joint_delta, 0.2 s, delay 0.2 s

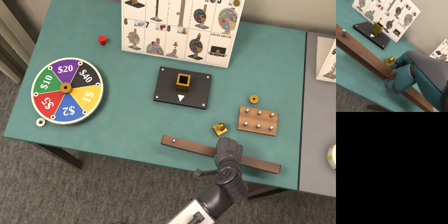R joints 36 83 82 31 -55 -48, 622 -299 89, 5 4 -100, 100 3 5, 25, tips 16 26 122, 21 66 123, 4 66 122, -12 66 120, -28 62 108. Torso joints 703. Base. Camera 380 -190 1131, 31 8 -95, 24 -97 0

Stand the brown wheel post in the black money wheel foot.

R494519483591552578485t501522493i499487497m500495498r500497499l500500500
